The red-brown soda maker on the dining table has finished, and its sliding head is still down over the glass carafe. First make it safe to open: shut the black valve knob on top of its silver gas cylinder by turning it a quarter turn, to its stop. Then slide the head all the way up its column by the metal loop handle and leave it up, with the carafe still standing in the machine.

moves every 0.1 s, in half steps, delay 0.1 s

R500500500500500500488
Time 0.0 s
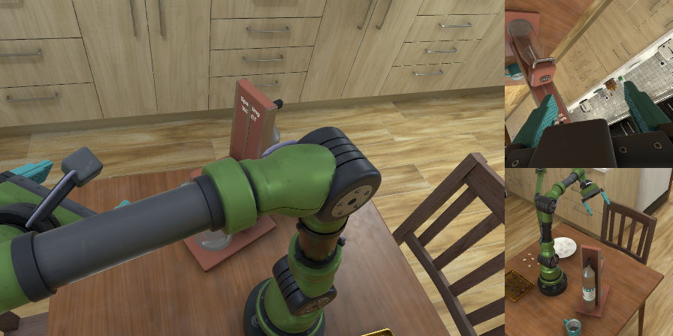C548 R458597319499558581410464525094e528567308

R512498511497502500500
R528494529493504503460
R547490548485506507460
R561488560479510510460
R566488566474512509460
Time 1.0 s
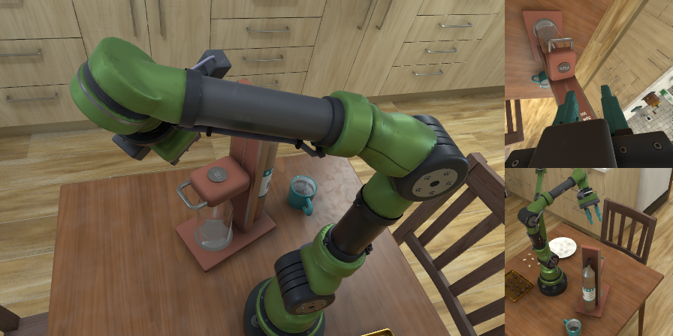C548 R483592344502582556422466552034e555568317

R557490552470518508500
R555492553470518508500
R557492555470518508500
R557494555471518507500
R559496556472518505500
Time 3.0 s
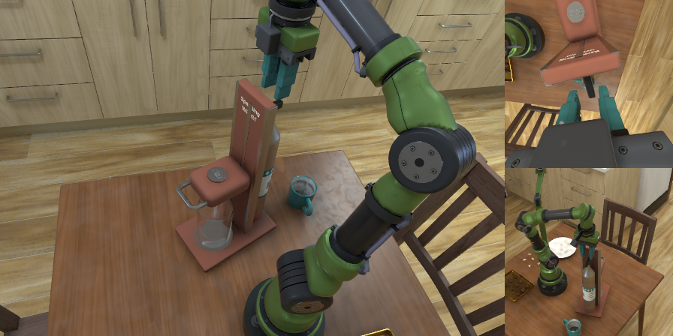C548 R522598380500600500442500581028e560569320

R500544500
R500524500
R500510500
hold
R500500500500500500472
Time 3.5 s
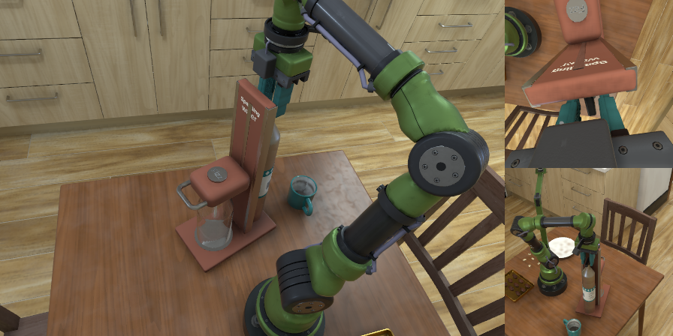C548 R522607380500600500439500579028e567571321

hold
hold
hold
hold
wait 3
R502500501500522500500
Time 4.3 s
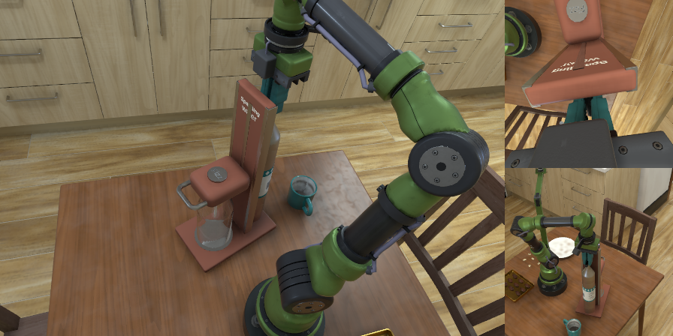C548 R522607380500600500439500579012e567571321

R502500501500548500500
R502500501500572500500
R502500501500590500500
R502500501500600500500e481492485
R502500501500602500500e483494486
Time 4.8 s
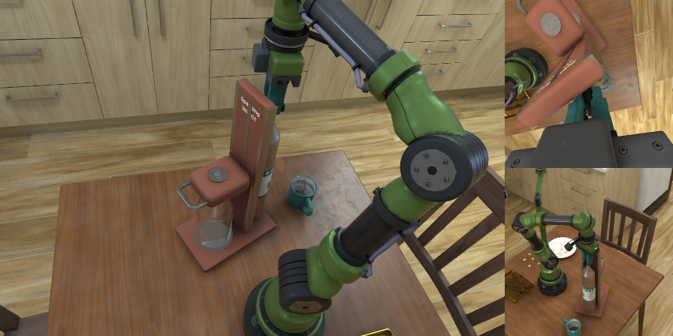C548 R522607380500600500494500600012e564570318

R502500501500596500500e482494487
R500500500500588500500
R500500500500576500500
R500500500500560500500
R500500500500544500500
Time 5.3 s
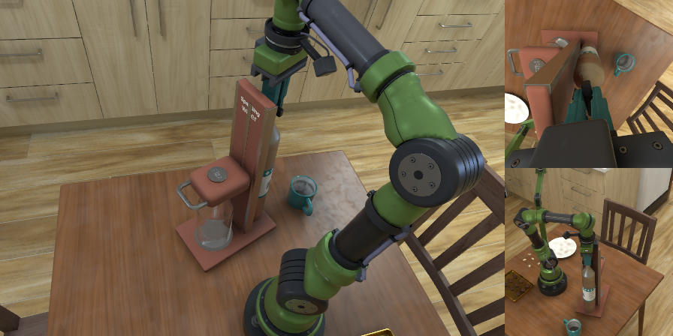C548 R522607380500600500568500573012e559568314

R500500500500532500500
R500500500500516500500
hold
hold
R500500500500506500515
R500500500500506500508
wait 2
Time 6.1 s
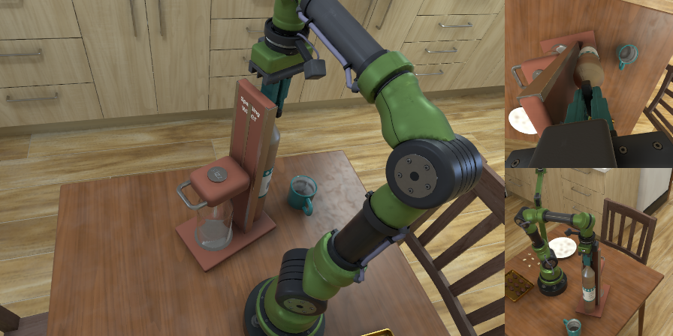C548 R522607380500600500579500561012e558568314

hold
hold
R500486500
R500460500
R498432499
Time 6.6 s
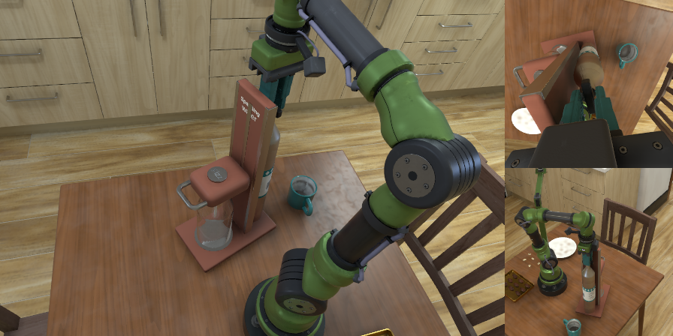C548 R522604380500600500581500559020e557568314

R493412495
R472420481502500504500
R441452459508498510500
R422484443511498512500
R417504437513498516500e553510491
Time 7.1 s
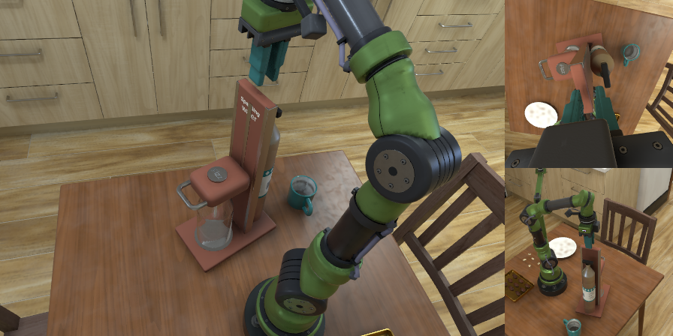C548 R513587374495600504580502559020e552567315

R423524436515498518500e562514492
R433546436513498519500
R446564441512500518500
R460578445511500515500
R471588451509498511500
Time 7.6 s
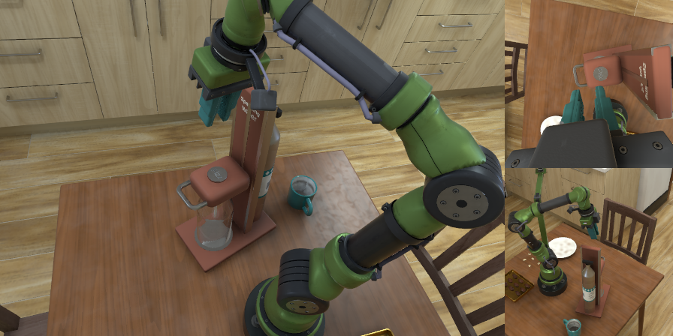C548 R495598357480597517579506561020e567571312

R478594455
R480598466500500503500
R479600478e508504506
R481590489e498498510
R484570499
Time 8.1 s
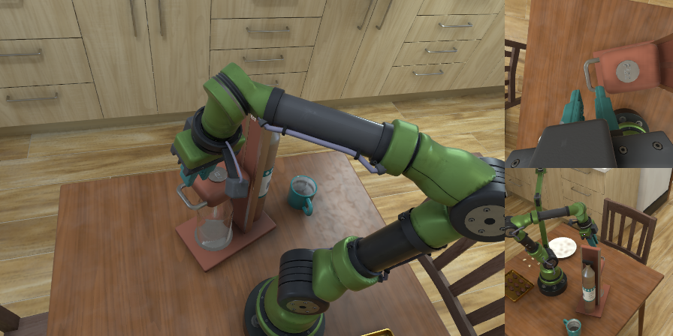C548 R488624348476595520579507561020e575575310

R489544505
R495518504
R499504502
hold
hold
R497518505
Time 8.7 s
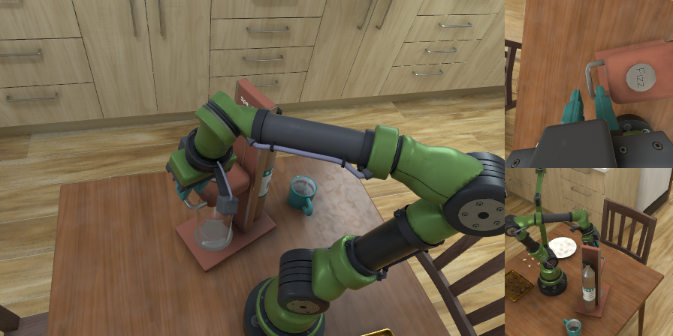C548 R486632349476595520579507561020e573574311

R491538509
R489548509
R489550509
R490540508
R493528507
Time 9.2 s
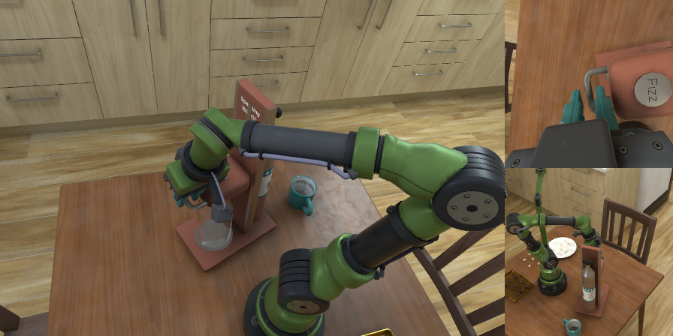C548 R484642351476595520579507561020e569572312

R498514503
hold
hold
R500500500500500500480
hold
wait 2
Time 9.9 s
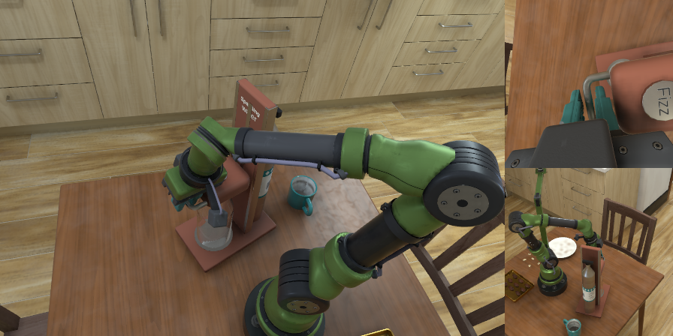C548 R483646351476595520579507561020e567571312

hold
hold
hold
hold
R498482499
R500460500
